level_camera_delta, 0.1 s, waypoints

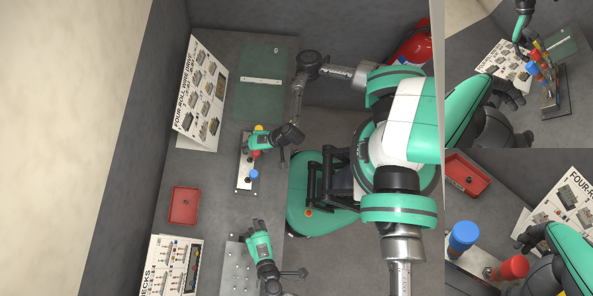R 78 1100 318, -1 100 -1, -99 -1 13, 56, tips 15 11 124, 24 82 125, 6 82 125, -10 40 63, -22 39 56. L 78 1073 22, -9 91 39, 20 40 -89, 37, tips 15 -21 124, 24 -73 125, 6 -73 125, -10 -41 66, -21 -40 59. Base. Camera 1281, -5 96 29, 100 5 0

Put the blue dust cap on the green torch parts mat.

R501488500501500499501t500500500i500500500m501500500r500500502l500500501 L500500500500500500501t500500500m500499500r500500500l500500500 B500500500
